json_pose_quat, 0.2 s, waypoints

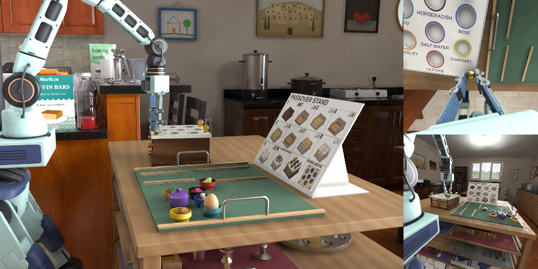R 454 93 149, -1 0 -100, 33 -95 0, 23. Base. Camera 283 -1374 376, 22 96 -17, 97 -23 1
{"arm": {"position": [0.454, 0.093, 0.149], "rotation": [0.000, 0.986, 0.165, -0.007], "gripper": 0.023}, "base": [0.000, 0.000, 0.000]}

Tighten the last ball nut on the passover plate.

{"arm": {"position": [0.457, 0.094, 0.150], "rotation": [0.001, 0.997, -0.072, -0.002], "gripper": 0.000}}
